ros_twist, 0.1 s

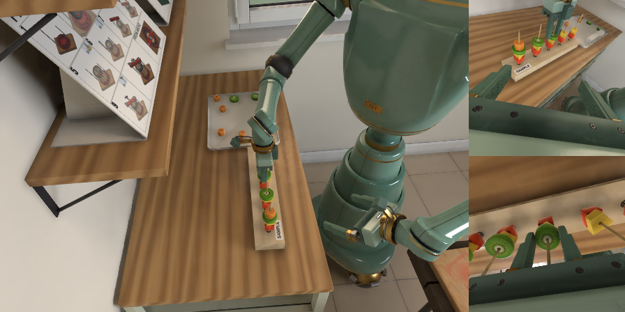R 490 -134 876, 0 0 -100, -61 -79 0, 38. L 486 162 972, 5 -89 -45, -100 -5 0, 110. Camera 986 400 1719, -41 -56 -72, -77 64 -6

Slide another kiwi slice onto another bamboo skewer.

right_twist: {linear: {x: -0.003, y: -0.004, z: -0.003}, angular: {x: 0.00, y: 0.00, z: 0.00}}
right_gripper: {position: 0.037}
left_twist: {linear: {x: 0.000, y: 0.000, z: 0.000}, angular: {x: 0.00, y: 0.00, z: 0.00}}
left_gripper: {position: 0.110}
